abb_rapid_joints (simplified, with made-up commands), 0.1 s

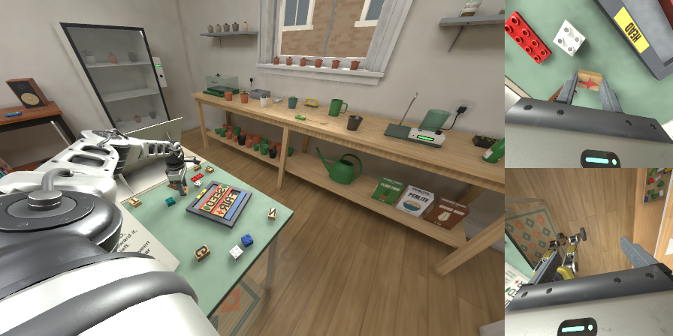R joints -3 115 31 113 -56 103 -146, 312 -345 1241, 0 0 -100, 0 -100 0, 110. L joints 61 74 -95 44 -70 61 -78, 339 662 846, 0 0 -100, -69 -72 0, 41. Torso joints 486. Base. Head 40 36. Camera 107 56 1374, 62 52 -59, 64 -77 0
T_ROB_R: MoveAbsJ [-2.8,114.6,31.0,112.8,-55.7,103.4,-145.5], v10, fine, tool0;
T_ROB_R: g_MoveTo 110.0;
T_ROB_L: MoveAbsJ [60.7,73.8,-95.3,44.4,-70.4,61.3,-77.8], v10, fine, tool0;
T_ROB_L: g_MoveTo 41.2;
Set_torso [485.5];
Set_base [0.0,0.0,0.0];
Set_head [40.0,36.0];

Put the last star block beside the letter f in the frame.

T_ROB_L: g_MoveTo 31.0;
